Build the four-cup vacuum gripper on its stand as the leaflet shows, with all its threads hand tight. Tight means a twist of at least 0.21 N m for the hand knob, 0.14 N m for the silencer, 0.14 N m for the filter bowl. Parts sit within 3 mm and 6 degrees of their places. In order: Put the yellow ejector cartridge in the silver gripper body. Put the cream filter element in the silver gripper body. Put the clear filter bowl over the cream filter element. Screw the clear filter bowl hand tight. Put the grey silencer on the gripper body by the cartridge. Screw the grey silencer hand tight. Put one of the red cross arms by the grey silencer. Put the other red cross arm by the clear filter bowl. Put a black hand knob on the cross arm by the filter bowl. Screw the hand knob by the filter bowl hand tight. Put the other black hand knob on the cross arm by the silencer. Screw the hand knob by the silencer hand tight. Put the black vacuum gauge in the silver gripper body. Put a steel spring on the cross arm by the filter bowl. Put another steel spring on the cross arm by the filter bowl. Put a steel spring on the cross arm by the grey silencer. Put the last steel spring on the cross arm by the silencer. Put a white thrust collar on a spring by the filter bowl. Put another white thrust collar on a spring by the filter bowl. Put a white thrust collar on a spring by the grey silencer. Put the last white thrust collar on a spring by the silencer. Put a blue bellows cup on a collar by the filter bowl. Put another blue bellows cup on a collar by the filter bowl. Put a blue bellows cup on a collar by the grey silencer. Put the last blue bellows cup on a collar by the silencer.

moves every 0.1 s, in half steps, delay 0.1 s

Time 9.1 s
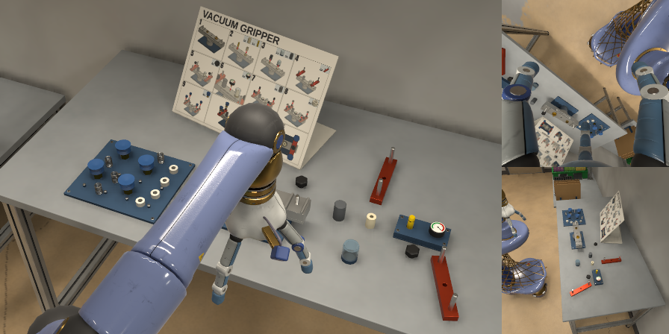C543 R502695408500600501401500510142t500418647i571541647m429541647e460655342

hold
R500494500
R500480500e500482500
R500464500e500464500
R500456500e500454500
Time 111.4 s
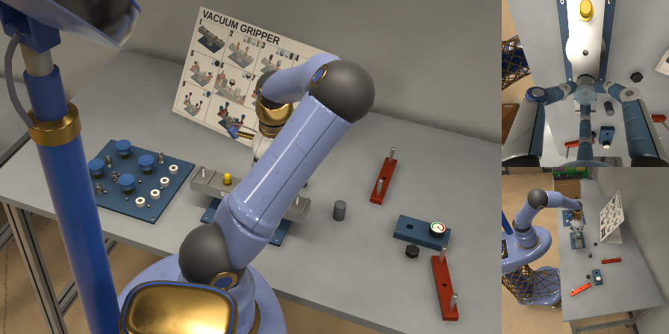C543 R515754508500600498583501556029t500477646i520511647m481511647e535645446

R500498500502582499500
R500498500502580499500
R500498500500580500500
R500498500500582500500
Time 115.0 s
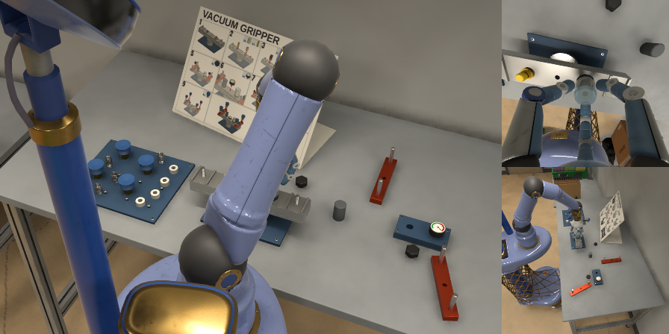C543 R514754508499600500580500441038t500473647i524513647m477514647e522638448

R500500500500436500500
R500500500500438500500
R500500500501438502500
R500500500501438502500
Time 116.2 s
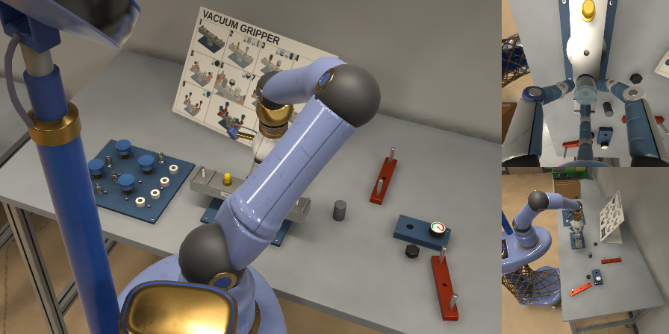C543 R515754509500600498572501569038t500473647i524513647m477514647e538647445

R498500501500438500500
R500500500500438500500
R500500500500438500500
R502500499498436501500
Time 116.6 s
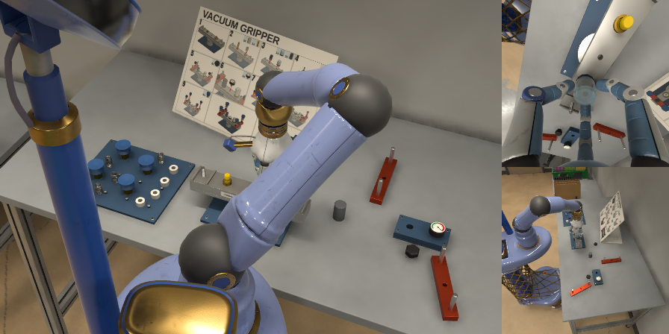C543 R515753509501600499534501594038t500473647i524513647m477514647e543651445

R500500500498436501500
R500500500500438500500
R500500500500438500500
R500500500500438500500
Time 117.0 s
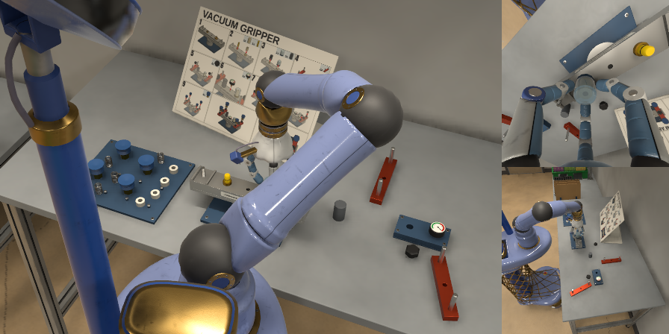C543 R515754510501600499488501599038t500473647i524513647m477514647e547656445

R500500500500438500500
R500500500500448500500
R500500500499474498500
hold
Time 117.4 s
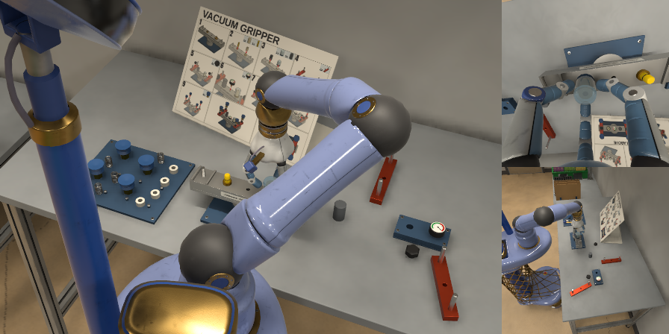C543 R515754510501600500447501585038t500473647i524513647m477514647e551660444

R500500500500500500500
hold
hold
hold
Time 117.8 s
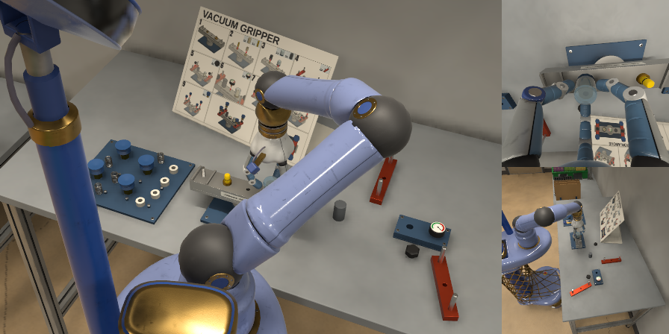C543 R515754510502600500444501583038t500473647i524513647m477514647e551660444

hold
Rt500506500i494497500m505497500
hold
Rt500506500m505497500
Rt500500499i499499499m505497499
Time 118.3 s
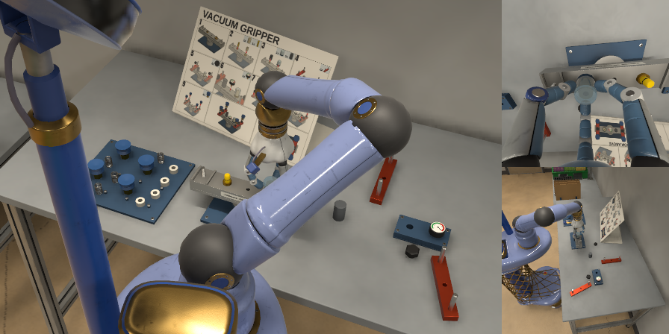C543 R515754510502600500445501583031t500476647i521512648m480512647e551660444

Rt500505498i494496497m505497498
Rt500508496i489494495m509495495
Rt500509497
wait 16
R500498500
hold
hold
R500498500500514500500
R500498500500546500500
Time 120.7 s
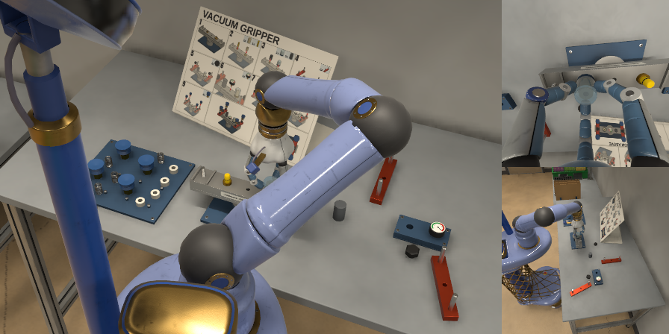C543 R515754510502600499445501584029t500477647i521512647m481511647e551660444

R500498500500572500500
R500498500500580500500
R500498500500582500500t500509497i488494495m510493496
R500498500502582499500i487493494m511492495
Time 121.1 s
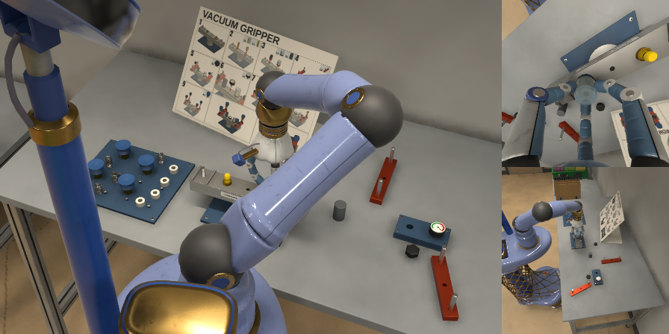C543 R515754510501600498493502600029t500477647i521511647m481512647e547655445

R500498500502580499500t500510496i486493494
R500498500500582500500
R500498500500582500500
R500498500500580500500
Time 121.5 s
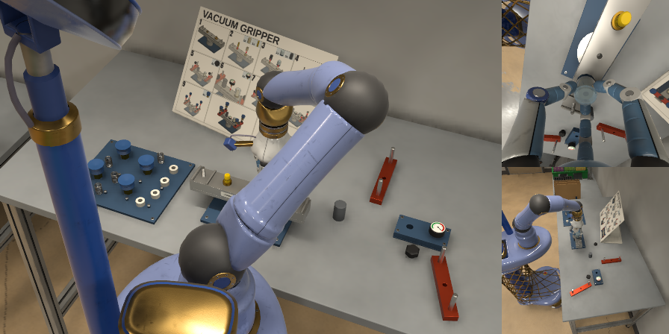C543 R515754509500600498551501586029t500477647i520511647m481511647e541649445

R500498500502580499500
R500498500502582499500
R500498500499582498500
R500498500500580500500
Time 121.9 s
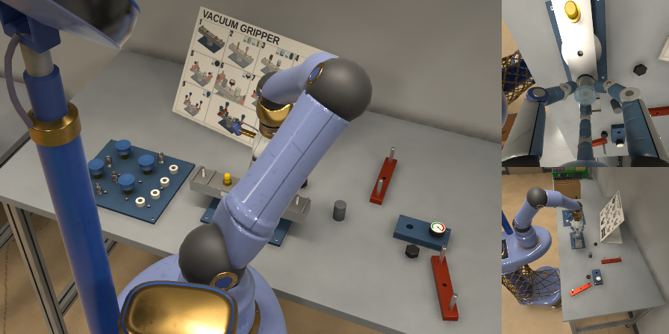C543 R515754508500600499590501543029t500477647i520511647m481511647e534644446

R498498501500580500500
R498498501502582499500
R500498500500582500500
R500498500500580500500
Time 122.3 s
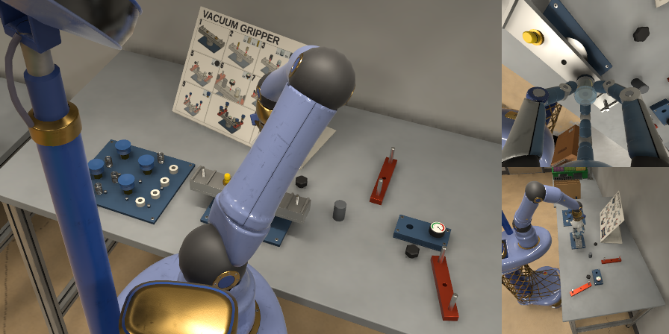C543 R514754508499600499599501484029t500477647i520511647m481511647e527640447

R500498500500580500500i487494494m512492493
R500498500501580498500
R498498501499582498500t500508497i489495495m510493495
R498498501500568500500t500506497i489498496m508493496
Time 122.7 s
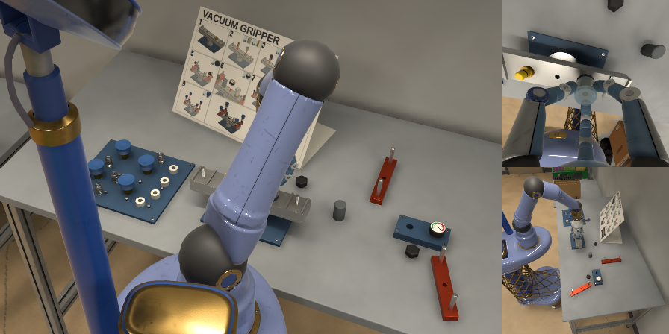C543 R513754508499600500573500432029t500478646i521510647m482513646e522638448

R500498500500536500500t500506498i488499496m507491496
Rt500507497i485500495m508488495
Rt500508497i484500494m509487494
Ri483500494m509486494
R500500500t500505498i491499497m505493497
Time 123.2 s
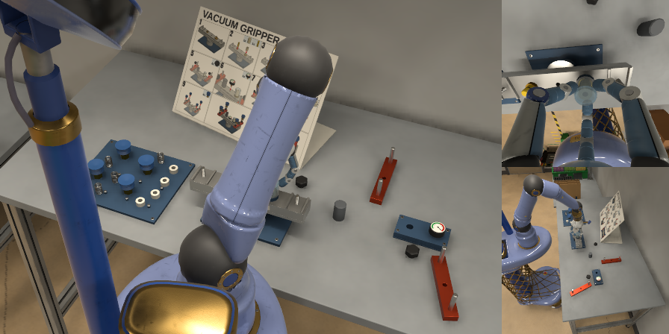C543 R513754508499600500556500417029t500478646i521509647m482514647e519637449

Rt500501500i499500500m501500500
Rt500499500i501500500m499501500
Rt500498500i502501500
Rt500497500m498500500
Rt500497500i502502500m498501500
Ri502502500m497501500
Ri502502500m498500500
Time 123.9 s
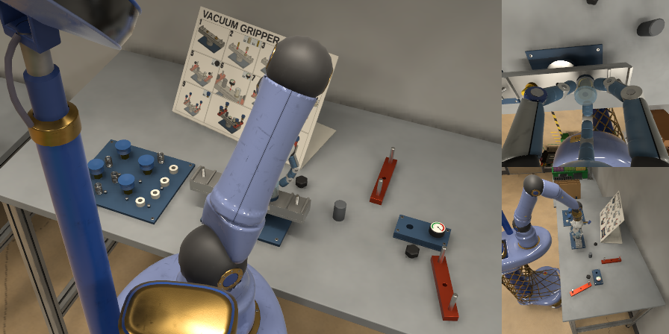C543 R513754508499600500556500417035t500474647i524510647m480516647e519637449

Rt500499500i500502500m498499500
Ri499502500m498498500
Ri498502500
Rm499498500
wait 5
R500498500500488500500
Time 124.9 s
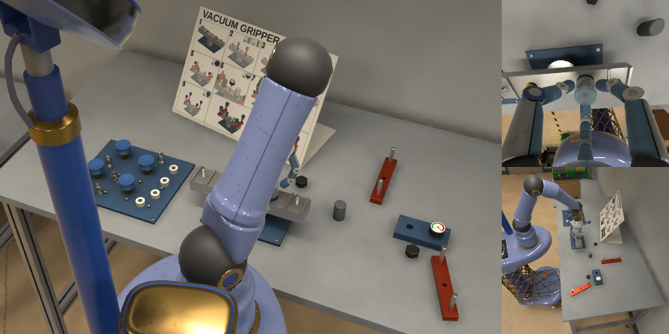C543 R513754508499600500556500417038t500473647i524513647m477514647e519637449

R500500500500464500500
R500500500500444500500
R500500500500438500500
R500500500500436500500
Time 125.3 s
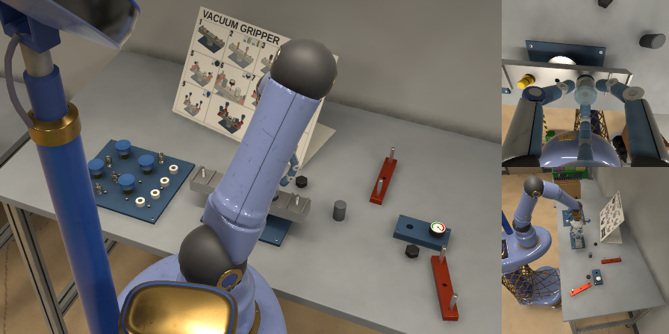C543 R513754508499600500573500432038t500473647i524513647m477514647e521638448

R500500500500436500500
R501500498498438501500
R501500498498438501500
R500500500500438500500
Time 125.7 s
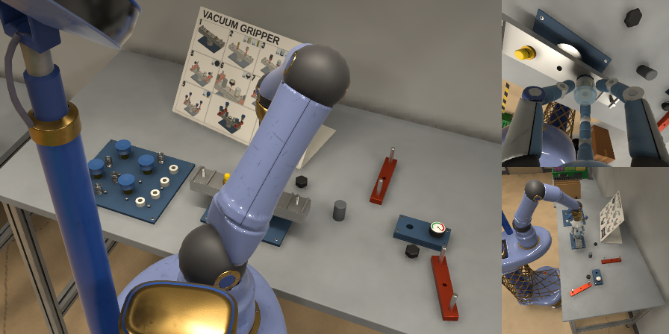C543 R514754507500600499596500472038t500473647i524513647m477514647e526640447

R501498502500438500500
R500500500500436500500
R500500500498436501500
R500500500498438501500
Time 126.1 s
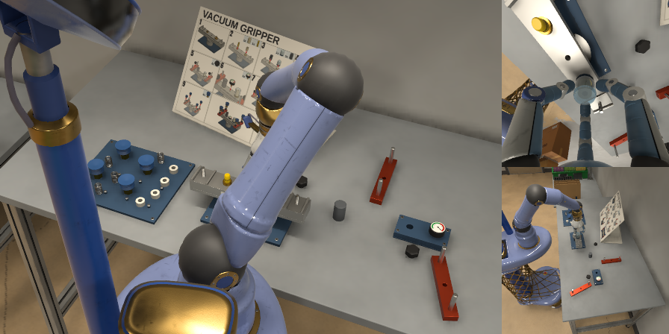C543 R515754508500600499598500518038t500473647i524513647m477514647e531643446

R498500501500438500500
R498500501501438502500
R500500500500438500500
R502500501500436500500
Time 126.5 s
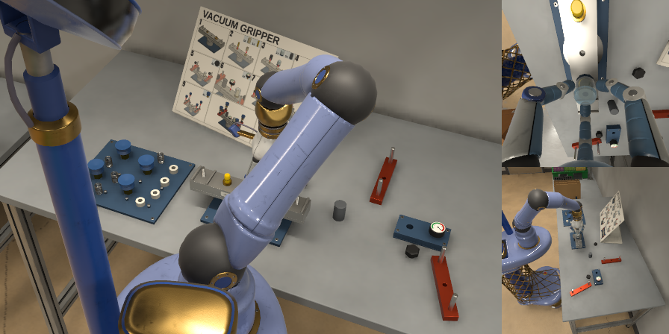C543 R515754508501600498580500560038t500473647i524513647m477514647e537646446

R500500500498436501500
R500500500498438501500
R500500500500438500500
R500500500500438500500
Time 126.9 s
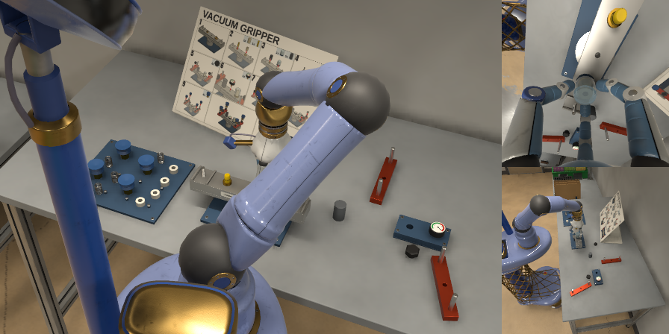C543 R515754509501600498544501590038t500473647i524513647m477513647e542650445

R499500498500438500500
R500500500500438500500
R500500500498438501500
R500500500500438500500
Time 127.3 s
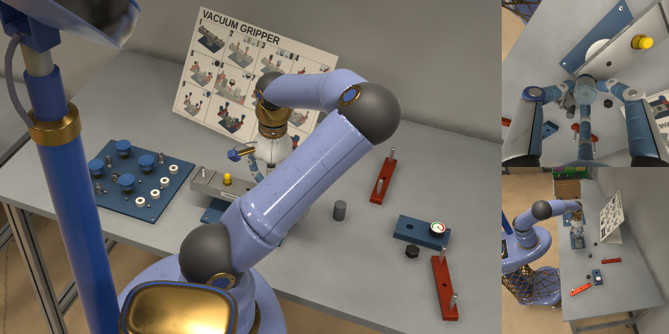C543 R515754510502600499499501600038t500473647i524513647m477513647e546655445

R500500500500436500500
R499498498500436500500
R500500500500448500500
R500500500500474500500
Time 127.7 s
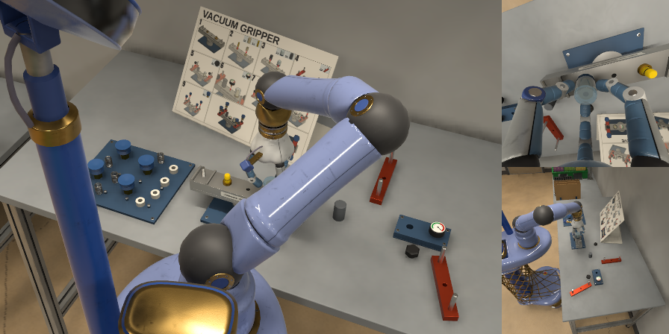C543 R515754510502600500454501589038t500473647i524513647m477513647e550659444

hold
hold
R498500501
hold
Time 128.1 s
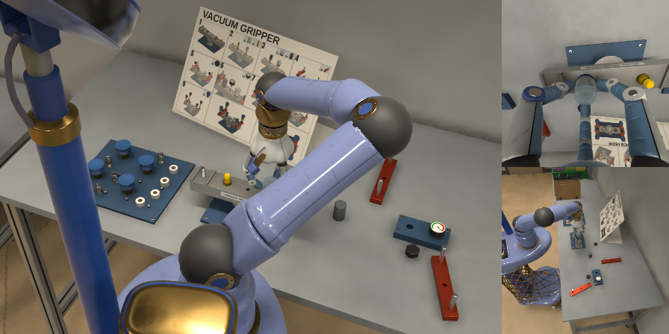C543 R515754510502600500444501583038t500473647i524513647m477514647e551660444

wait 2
Rt500505500i495497500m505497500
hold
Rt500505500i494497500m505497500
Rt500501500i498499499m502499499
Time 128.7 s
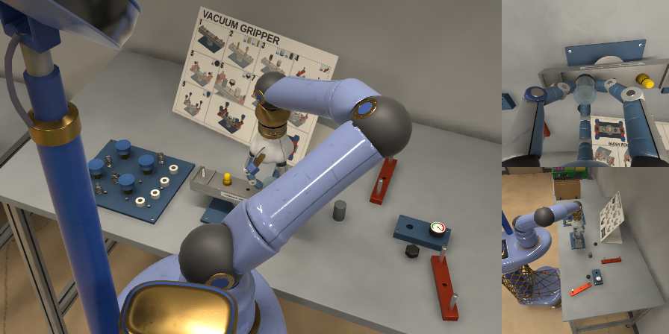C543 R514754510502600500444501583032t500476647i521512647m479512647e551660444

Rt500504498i494497497m506497497
Rt500508497i490494495m510494495
Rt500510496i487493494m512493494
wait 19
R500498500500514500500
R500498500500546500500
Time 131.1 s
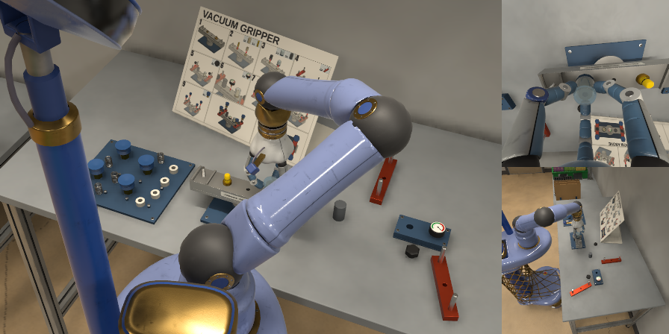C543 R514754510502600500445501584029t500477647i519511647m481512646e551660444

R500500500500572500500
R500500500500580500500i487496494m509490495
R500498500500582500500i485498495m507488496
R500498500500582500500
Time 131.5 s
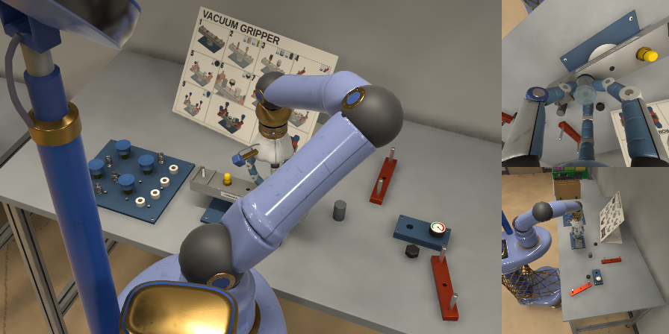C543 R515754510502600499492501600029t500477647i522507646m484515646e547656445

R498500501500474500500i483502495m504484496
hold
Ri487502495m510488494
Rm514491493
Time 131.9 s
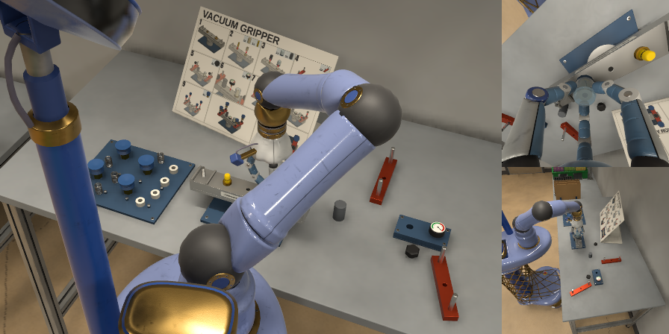C543 R515754510502600499488501599029t500477647i518510646m478510647e546655445

Rm513492494
R500500500t500505498i494499498m507495497
Rt500501500i499500500m500499500
Rt500499500i501500500m499500500
Rt500498500i501501500m499500500
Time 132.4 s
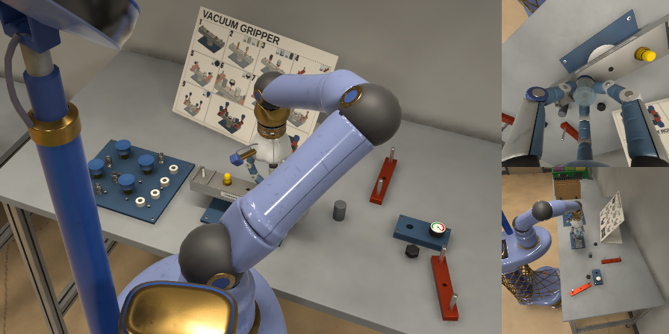C543 R514754510502600499488501599032t500476647i519511647m477511647e546655445

Rt500498500i501501500m498501500
Rt500497500i502502500m498501500
Rm498501500
Rt500499500i503502500m499501500
Rm501501500
Ri502501500
hold
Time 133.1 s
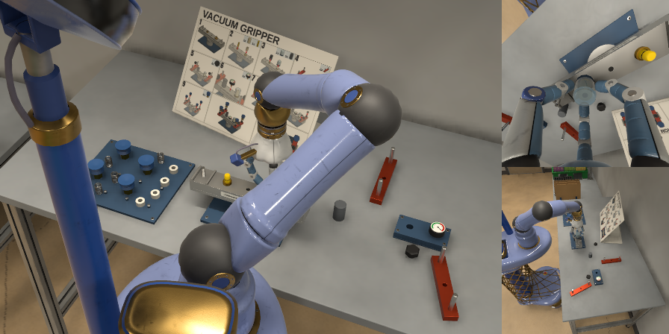C543 R515754510502600499488501599038t500472647i523513647m475513647e546655445

hold
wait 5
R500500500500488500500
R502500499500464500500
R502500499500446500500
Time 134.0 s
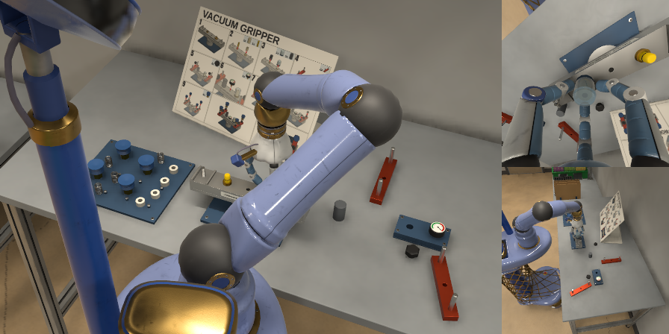C543 R514754510502600499482501598038t500472647i523514647m476513647e547655445

R502500501500438500500
R501500502500436500500
R501500502500436500500
R500498500498436501500
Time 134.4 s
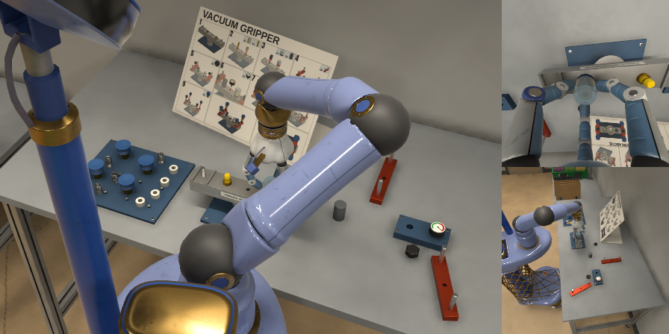C543 R514754511502600500440501580038t500472647i523514647m476513647e550659445

R500500500500438500500
R500500500500438500500
R500500500500448500500
R500500500500474500500
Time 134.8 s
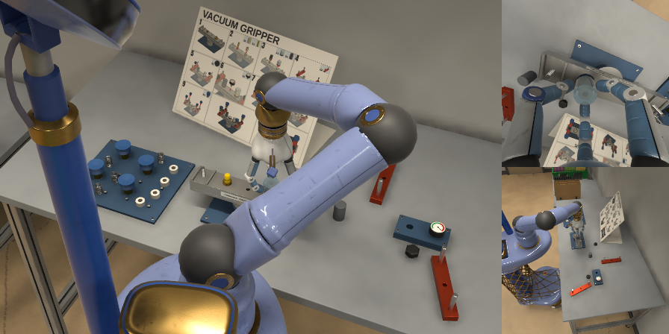C543 R514754511502600500411501545038t500472647i523514647m476513647e554664444

hold
hold
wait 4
Rt500506500i496497500m506498500
hold
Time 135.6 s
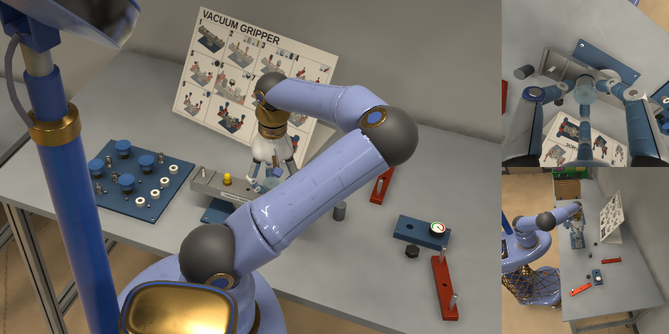C543 R514754511502600500408501540038t500472647i523514647m476513647e555665444

Rt500506500i496497500m506497500
Rt500501499i500500499m506497499
Rt500505498i495497498m505497498
Rt500508496i491495496m509495495
hold
Rt500508497
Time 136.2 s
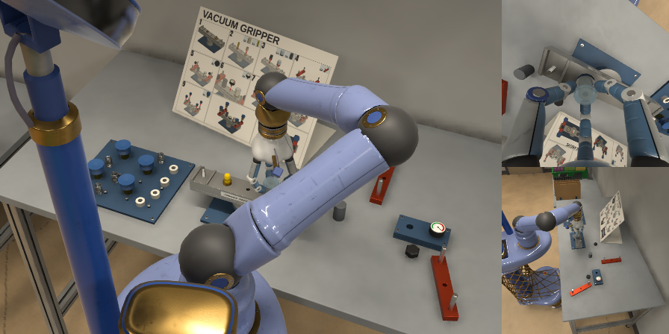C543 R514754511502600500408501540029t500477647i520512646m481511647e555665444

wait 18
R500498500500504500500
R500498500500512500500
R500498500500518500500
R499498498500522500500
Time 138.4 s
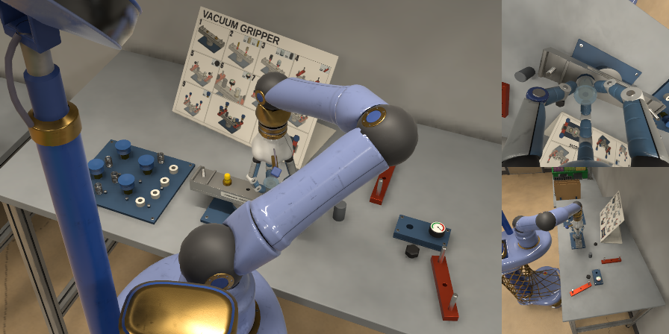C543 R514754511501600500411501545029t500477647i521511646m481512647e554665444

R499498498499522498500t500508497i490496496m508493496
R502498499499522498500t500509497i488496496m509491496
R502498499500520500500t500510496i486496495m509489495
R499498498500516500500i486497495
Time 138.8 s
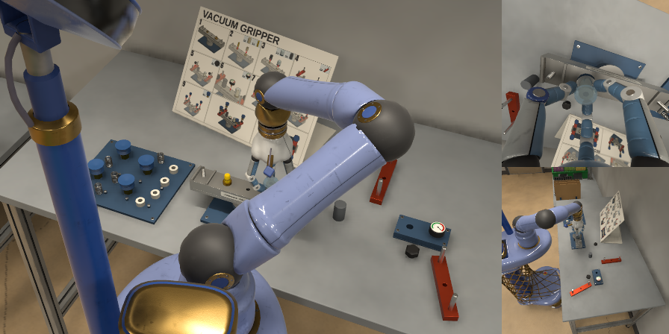C543 R514754511502600500419502558029t500478647i522510647m483514647e553663445

R500498500500510500500i485498494m508487494
R500500500500498500500m507486494
Ri484500495
hold
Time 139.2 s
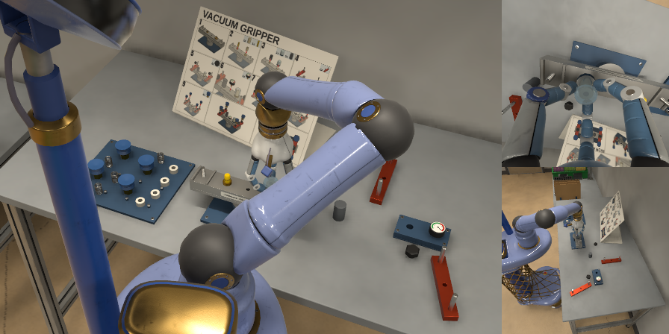C543 R514754511502600500420502560029t500478647i522509646m483514646e552662445

hold
Rm506485495
Rt500507498i490498497m505490497
Rt500502499i497500499m501497499
Rt500499500i501500500m500501500
Rt500499500i501501500m499501500
Rt500498500i501501500m498501500
Rt500498500i502501500
Rt500497500i502502500m497501500
Ri501501500
Ri499501500m497499500
Ri499501500
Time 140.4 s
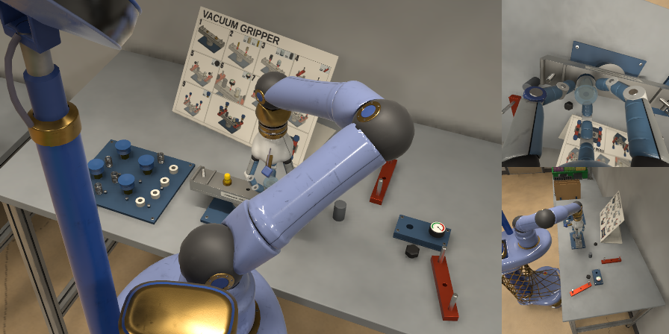C543 R514754511502600500420502560038t500473647i525512647m479516647e552662445

Ri499501500m498498500
Ri499501500
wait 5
Rt500497500i502501500m497501500
Rt500496500i503502500m496502500
hold
hold
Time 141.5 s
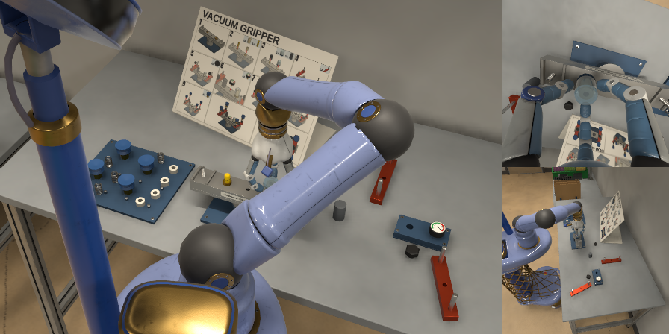C543 R514754511502600500420502560042t500471647i525514647m475515647e552662445

R500498500
R500494500
R500488500
R500482500
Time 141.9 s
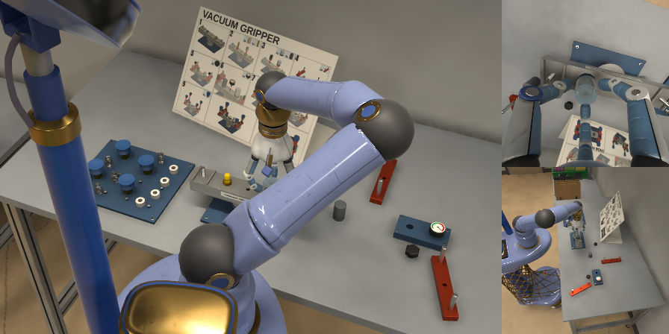C543 R514754511502600500420502560046t500469647i527515647m473516647e552662445

R500478500
R500472500
R499470498
R499480498
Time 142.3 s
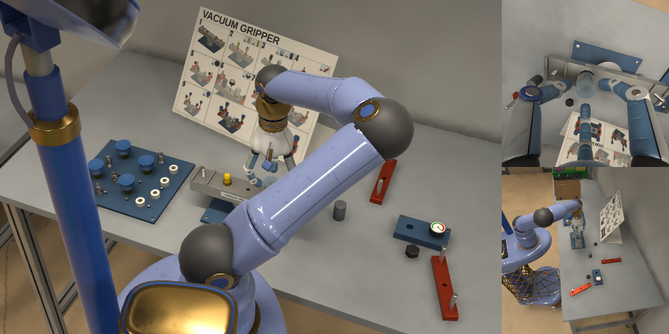C543 R514749511502600500420502560046t500469647i527515647m473516647e552660443

hold
hold
hold
R502498501500498500500
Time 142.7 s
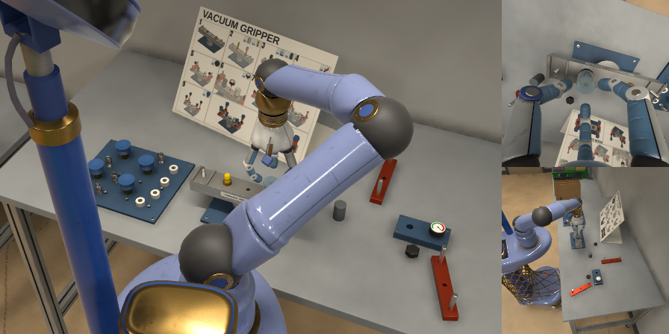C543 R514747511502600500420502560046t500469647i527515647m473516647e551659442

R506496500500494500500
R513492500500490500500
R519488501500484500500
R526488503500478500500
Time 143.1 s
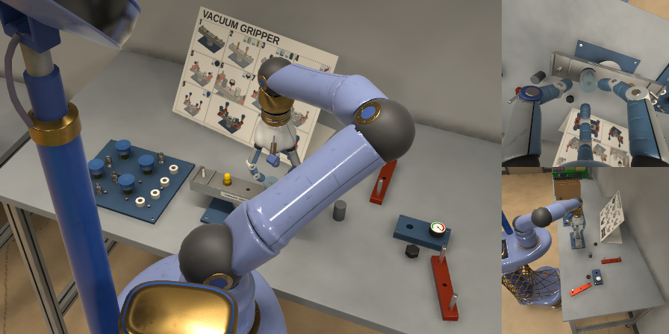C543 R516745511502600500417502556046t500469647i527515647m473516647e552659441

R535490504500474500500
R542496506500470500500
R544500508500468500500
R546504507500468500500
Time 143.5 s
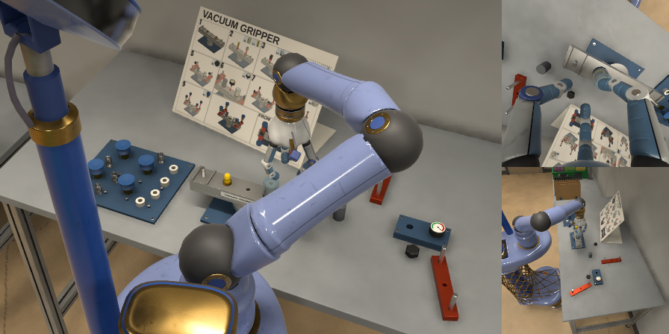C543 R523744512502600500407501538046t500469647i527515647m473516647e555662438

R548504506500468500500
R547506504500466500500e522530489
R548506506500466500500e520532490
R545510505500468500500
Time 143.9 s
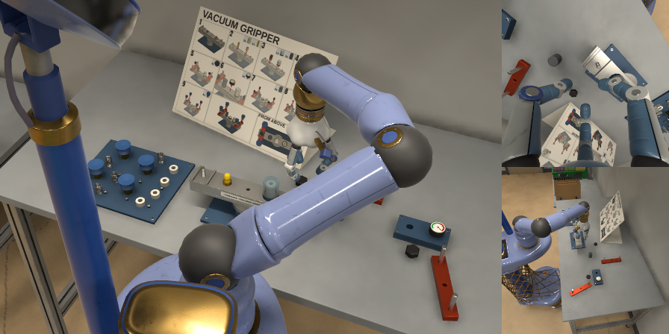C543 R533745513501600500401500514046t500469647i527515647m473516647e559668436

R544510508502468499500t500499500i501500500
R543512506502466499500
R543516506499466498500
R542524506499466498500
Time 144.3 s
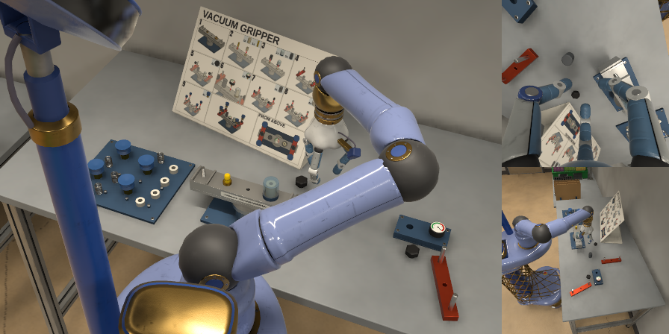C543 R542747514500600501401500490047t500468647i527515647m473516647e562674434

R537530505500468500500
R532534503500468500500e508518500
R528538502500466500500e502508501
R520540502502468499500e503508503
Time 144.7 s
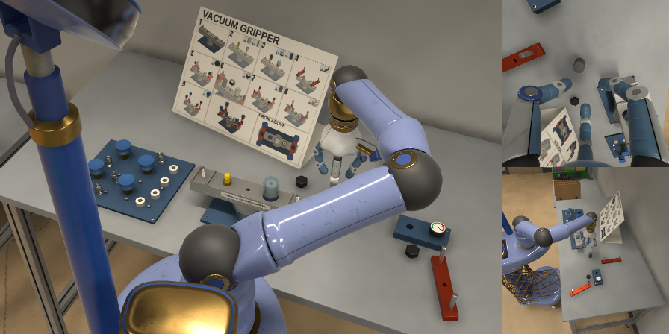C543 R550754515499600500406500466047t500468647i528515647m473516647e564679435

R515542502502474499500e503506503
R513540500500484500500e498500507
R511538501e498502509
R507532502e502508506
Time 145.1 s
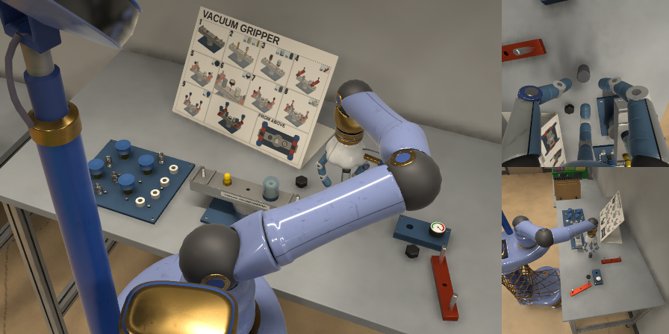C543 R553763515499600500413499451047t500468647i528515647m473516647e565680436

R504524501e505510503
R502516501e502510501
R500510500
hold
